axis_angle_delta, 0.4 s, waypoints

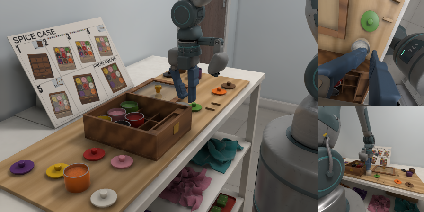R 399 73 887, -7 -1 -100, -97 -23 7, 13. Base. Camera -175 806 1270, 63 -66 -41, -72 -69 0

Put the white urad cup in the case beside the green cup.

position: -0.1 0.1 -3.8
base: 0.0 0.0 0.0
